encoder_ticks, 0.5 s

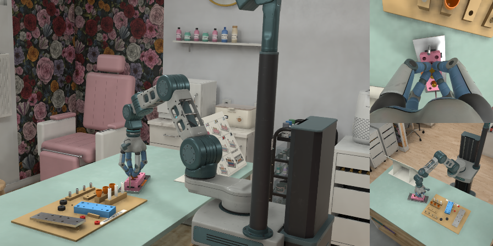R joints 2 18 31 93 0 56 11, 623 -149 920, 0 0 -100, 86 -51 0, 10, tips 0 -13 157, 15 0 157, 0 16 158, -14 0 157. Torso joints 592. Base. Camera -502 1385 1522, 49 -85 -20, -86 -50 3
2066,2257,2397,3109,2048,2685,2171,10,0,-13,157,15,0,157,0,16,158,-14,0,157,592,0,0,2048

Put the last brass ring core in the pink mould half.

2066,2257,2411,3114,2048,2667,2172,0,0,-3,152,1,1,150,0,-1,149,-1,1,150,592,0,0,2048
